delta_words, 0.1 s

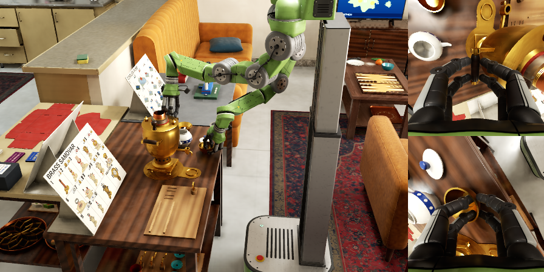R 13 1077 1788, -28 91 30, 62 40 -67, 0, tips 18 -8 146, 18 8 146, -18 8 147, -18 -7 146. L -176 881 1781, -8 94 -32, -27 -33 -91, 15, tips 18 14 146, 18 -16 147, -18 -16 146, -18 14 146. Base. Camera 1111, -1 49 87, 100 2 0

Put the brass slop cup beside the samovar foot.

R right 0 tipaway 0t500512494i500482491m500480489r500519490 L right 7 up 24 away 2 cw 1 open 4t500502500i500498500m500498500r500503500 B500500500
